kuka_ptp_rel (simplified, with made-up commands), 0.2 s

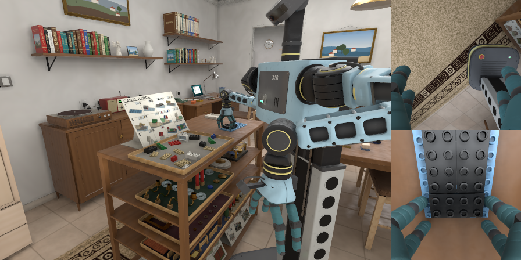R joints -51 27 76 98 -124 100 -1, 46 -651 26, -1 0 -100, -61 80 1, 71, tips 18 -44 131, 19 44 131, -19 43 131, -19 -43 131. L joints 74 100 -95 137 -103 74 -52, 283 342 59, 0 0 -100, 0 -100 0, 112, tips 19 66 131, 19 -66 131, -19 -66 131, -19 66 131. Torso joints 731. Base. Camera 544 734 421, -19 -94 -27, -98 20 -2

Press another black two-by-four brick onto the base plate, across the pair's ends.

R: PTP_REL {A1 -0.13, A2 0.07, A3 0.32, A4 0.31, A5 0.19, A6 0.40, A7 0.16}
R: GRIP(70.9)
